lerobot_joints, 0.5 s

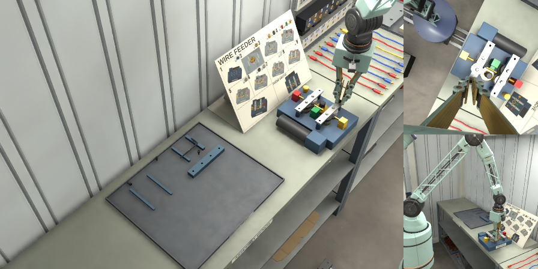R joints 26 38 122 0 20 -135, 609 -278 890, 0 0 -100, 94 33 0, 7. Torso joints 146. Base. Camera 122 929 2099, 46 -46 -76, -73 -69 -3
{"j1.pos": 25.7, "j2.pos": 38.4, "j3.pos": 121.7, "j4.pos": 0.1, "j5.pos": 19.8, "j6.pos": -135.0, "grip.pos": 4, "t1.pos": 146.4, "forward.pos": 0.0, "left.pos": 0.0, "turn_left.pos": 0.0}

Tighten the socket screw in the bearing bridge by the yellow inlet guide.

{"j1.pos": 25.6, "j2.pos": 38.4, "j3.pos": 121.7, "j4.pos": -0.1, "j5.pos": 19.8, "j6.pos": -89.5, "grip.pos": 0, "t1.pos": 146.4, "forward.pos": 0.0, "left.pos": 0.0, "turn_left.pos": 0.0}
